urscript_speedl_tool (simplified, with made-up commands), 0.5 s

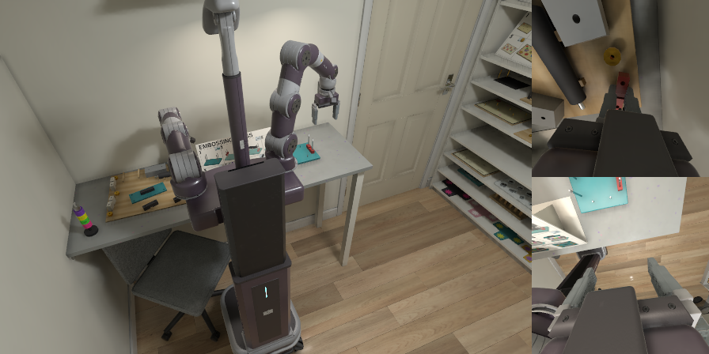R 231 765 1298, 0 100 0, 94 0 34, 94. L -522 1063 1414, 1 100 0, 10 0 99, 17. Base. Camera 1094, -3 65 76, 100 5 0

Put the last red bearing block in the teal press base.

right: speedl(in_tool([0.000, 0.000, 0.000, 0.00, 0.00, 0.00]), a=5)
right: rq_move(0)
left: speedl(in_tool([0.000, -0.002, -0.053, 0.00, 0.00, 0.00]), a=5)
left: rq_move(255)
set_base([0.000, 0.000, 0.000])
